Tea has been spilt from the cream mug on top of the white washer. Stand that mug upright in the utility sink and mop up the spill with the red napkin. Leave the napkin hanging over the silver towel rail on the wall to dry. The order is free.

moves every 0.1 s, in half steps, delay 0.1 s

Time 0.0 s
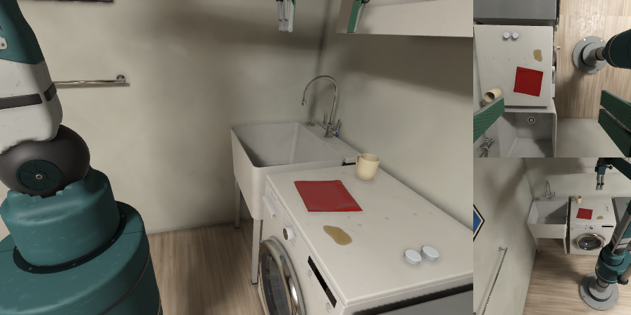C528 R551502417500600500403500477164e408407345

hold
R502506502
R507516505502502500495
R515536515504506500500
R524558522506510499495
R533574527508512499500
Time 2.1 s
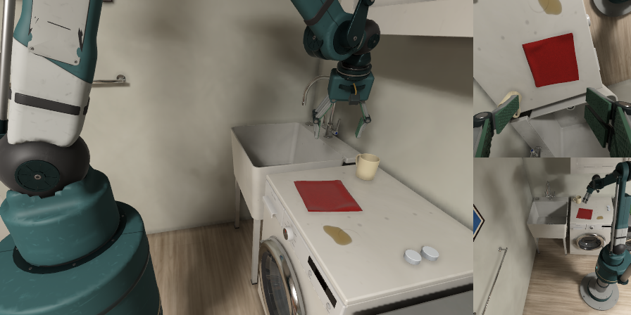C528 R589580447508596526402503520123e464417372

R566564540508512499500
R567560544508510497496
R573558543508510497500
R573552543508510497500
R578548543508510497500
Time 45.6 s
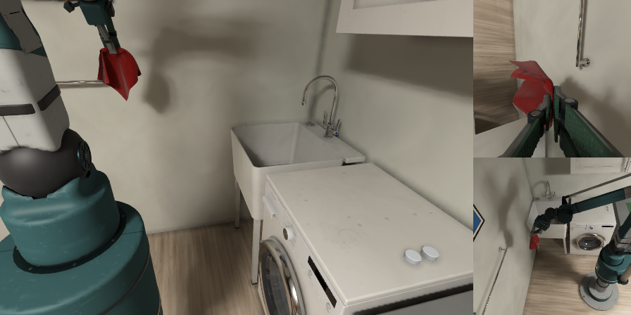C528 R371518523489580559482440578004e419408330

R401472540513498507500
R401472540511496505500
R402474542511496505500
R404474541513498505500
R404472541513498505500
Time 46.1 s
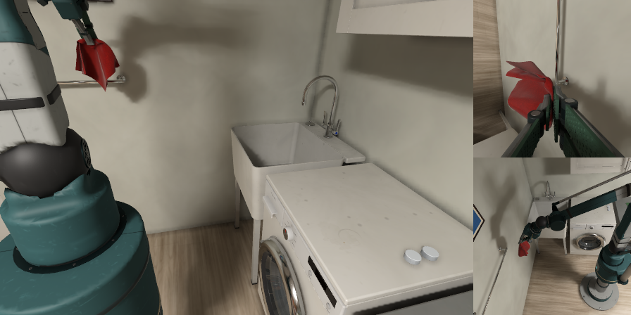C528 R344511534487573567483432572004e417407343

R404472541511498505500
R404474543511496505500
R410478551511496505500
R421480558511498505500
R434486569508498503500
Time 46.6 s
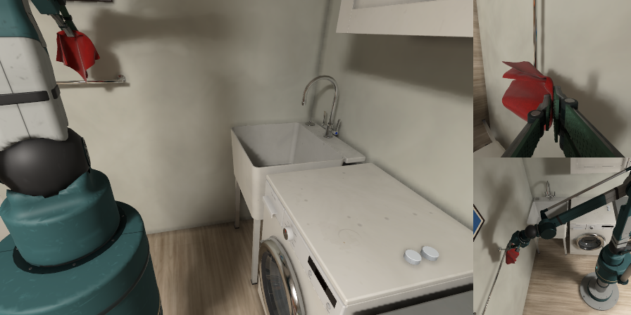C528 R319504547485567572485426566004e409407358

R447492575506498503500
R464496580
R472498583
R478500585
R482504582
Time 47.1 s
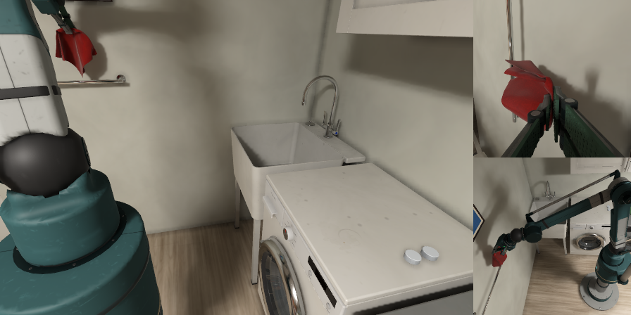C528 R307502568484565574485424564004e398410376

R485508576
R486518568
R490542545
R496564520
R501576506
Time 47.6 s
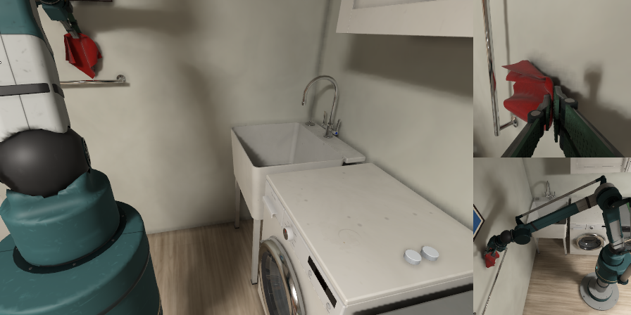C528 R303510584483565574485424563004e390415392

R500578502
R500578500
R500578500
R500576500
R500576496
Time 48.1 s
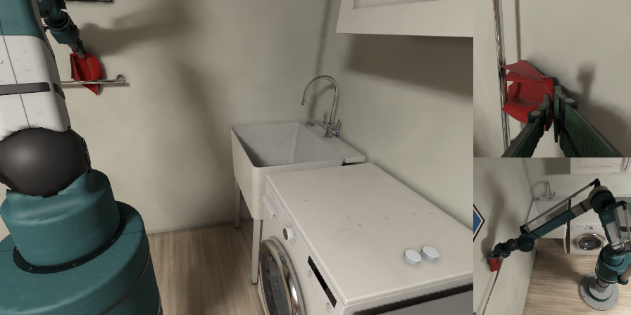C528 R303532584483563576486423562004e387418399

R506566479494500499500
R510550461490500497500
R513530445488500497500
R514516432485500495500
R517516430482500496500
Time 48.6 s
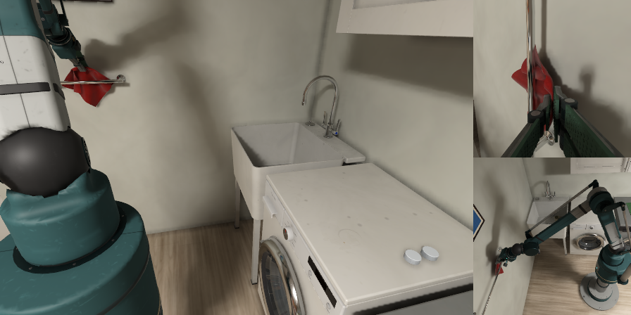C528 R305546575483567572485426565004e385419401

R516526436480500496500
R512546455480500496500
R507560471479500494500
R503566494482500496500
R499562508486500497500
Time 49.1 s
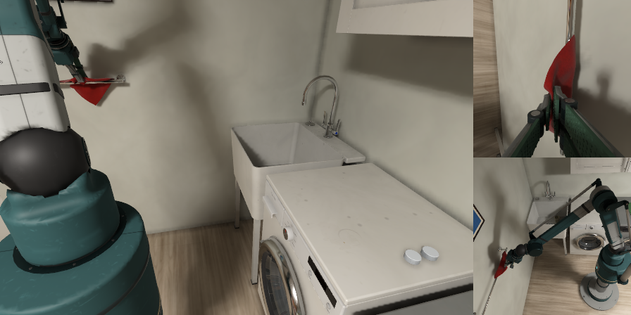C528 R308558562486578561482438576004e387418397

R496554520490500497500
R495546527
R494534525
R496524518
R497512508
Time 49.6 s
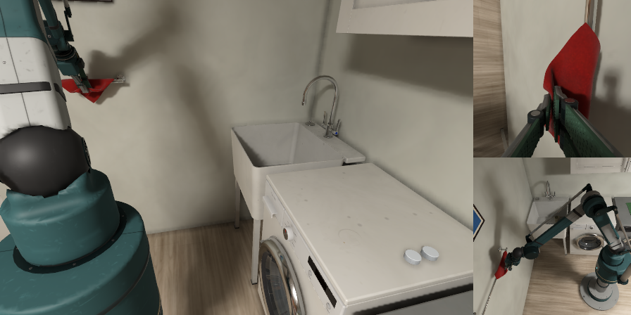C528 R307571568487582556481442579004e381424410

hold
hold
hold
hold
hold
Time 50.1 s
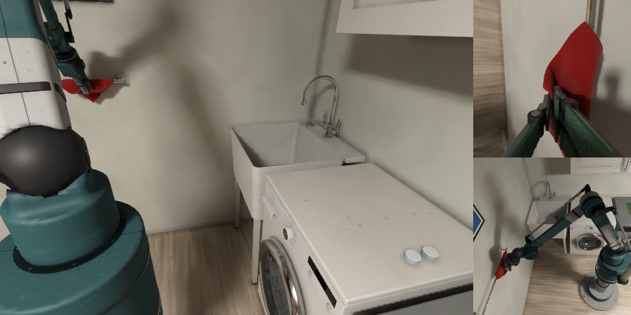C528 R307572568487582556481442579004e380424410

hold
hold
R500500500500500500532
hold
hold
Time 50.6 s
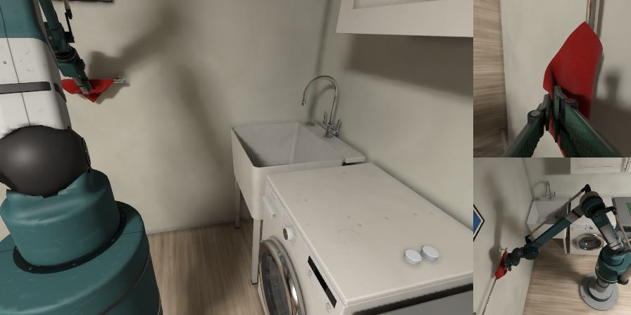C528 R307572568487582556481442579009e380424410

hold
hold
hold
hold
hold
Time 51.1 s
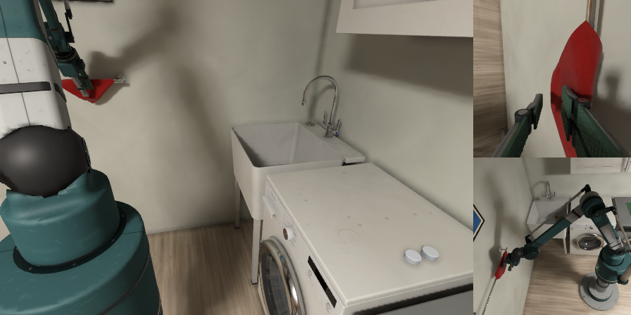C528 R307572568487582556481442579036e380424410

R500498500
R502496498
R503492494
R503488486
R505478473500500500508
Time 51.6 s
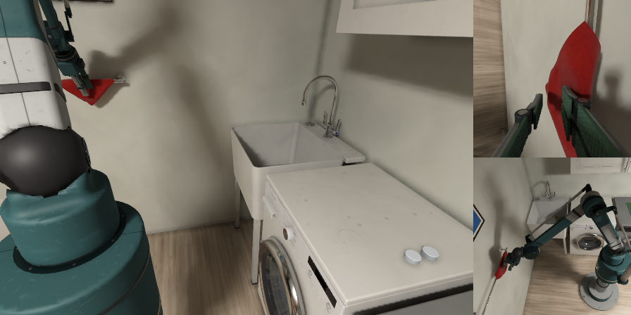C528 R307570567487582556481442580036e381424409

R510464455
R515460442500500500534
R516466436
R514478440500500500540
R513484445500500500540
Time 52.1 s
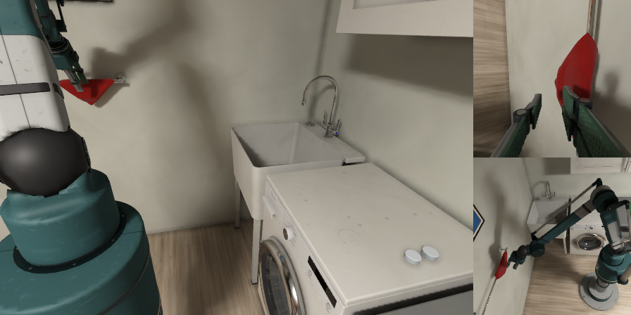C528 R310561553487582556481442579049e387417396

R511488451498500500540
R511490449498500500540
R511490449498500500540
R511490449500500498534
R512490455500500498527
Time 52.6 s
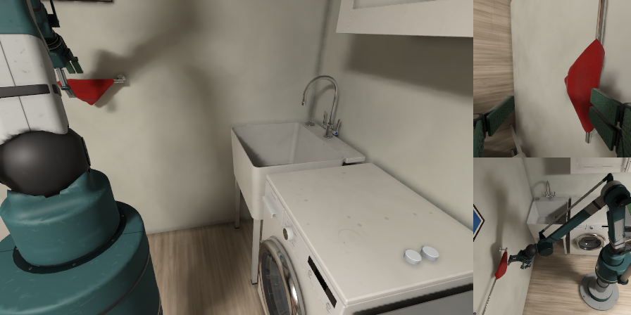C528 R314558538487582556481442579143e393412384

R509494467
R506498481
R501500492498500500500
hold
hold
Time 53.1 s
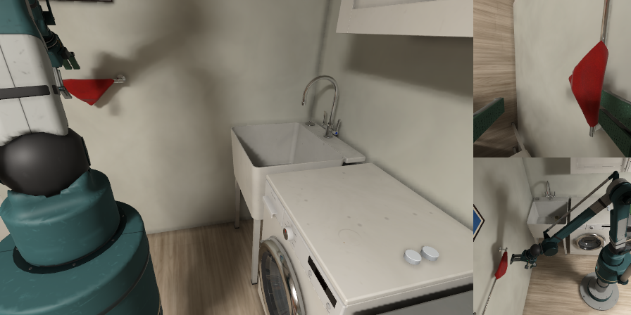C528 R315557531487582556481442579164e396410377

hold
hold
hold
hold
hold
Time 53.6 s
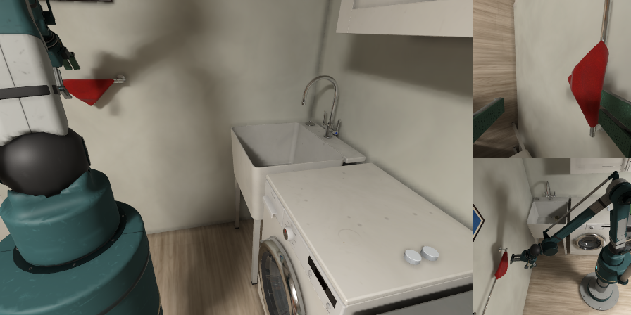C528 R315557531487582556481442580164e396410377

hold
hold
hold
hold
hold
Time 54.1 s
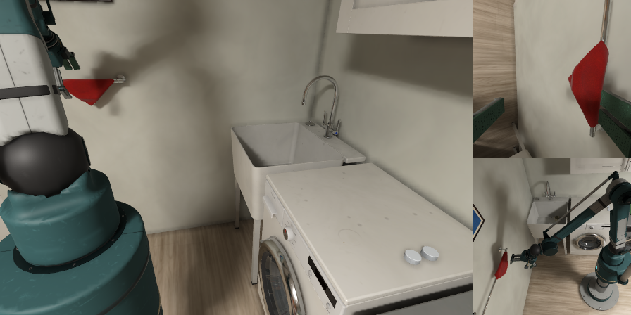C528 R315557531487582556481442580164e396410377

hold
hold
hold
hold
hold
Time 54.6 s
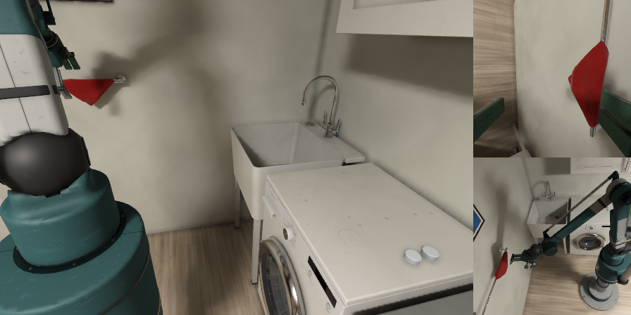C528 R315557531487582556481442580164e396410377

hold
hold
hold
hold
hold
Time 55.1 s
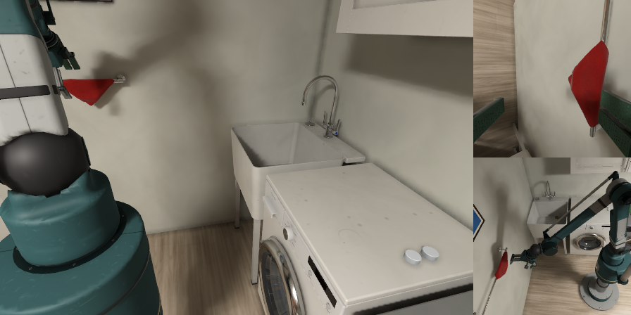C528 R315557531487582556481442580164e396410377

done
